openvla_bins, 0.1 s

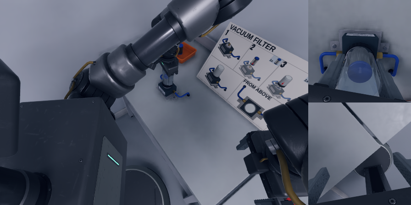R 229 165 373, 6 55 83, 4 83 -56, 110. L 66 -117 772, 6 55 83, -37 -76 53, 51. Base. Camera 1524, -6 -55 -83

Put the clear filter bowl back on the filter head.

128 128 128 128 128 128 255 127 129 129 128 128 128 103 128 128 128
